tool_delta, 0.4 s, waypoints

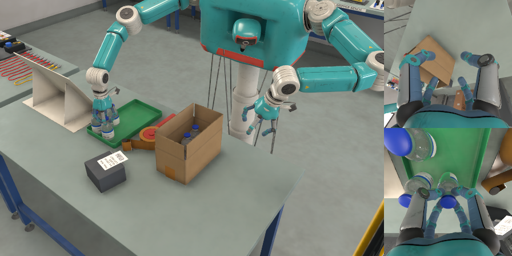R -363 869 1173, 0 100 0, 15 0 -99, 20, tips 0 -17 123, 17 0 123, 0 16 122, -16 0 123. L 223 688 908, -28 94 21, 77 35 -54, 66, tips 0 40 123, 39 0 123, 0 -39 123, -39 0 123. Base. Camera 969, 1 61 79, 100 -1 0

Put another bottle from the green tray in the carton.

R499500474500500500485t500523486i467500476m500468477r532500476 L500500500500500500501t500500500i501500500m500500500r500500500 B500500500
